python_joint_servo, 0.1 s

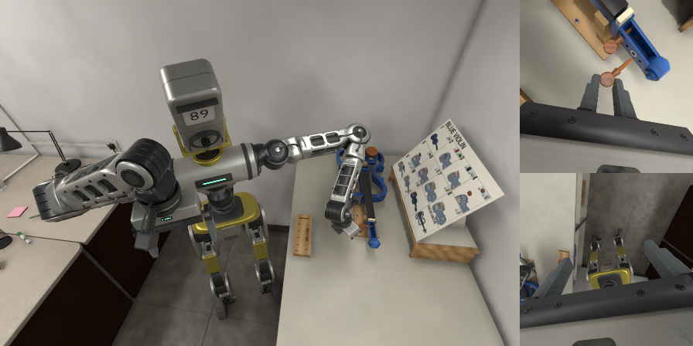R joints 130 19 -87 74 -55 114 -116, 397 -73 495, 0 0 -100, 0 -100 0, 110. L joints 53 92 -80 132 58 -96 147, 236 451 99, -15 47 -87, 97 22 -5, 21. Torso joints 485. Base. Camera 732 42 931, -74 13 -66, 25 96 -9
right.servo_j([2.271, 0.324, -1.512, 1.291, -0.967, 1.991, -2.021])
right.gripper.move(0.110)
left.servo_j([0.924, 1.614, -1.390, 2.302, 1.017, -1.669, 2.557])
left.gripper.move(0.021)
torso.move(0.485)
base.move(0.000, 0.000, 0.000)

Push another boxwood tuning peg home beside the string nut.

left.servo_j([0.881, 1.594, -1.425, 2.295, 0.902, -1.650, 2.621])
left.gripper.move(0.000)
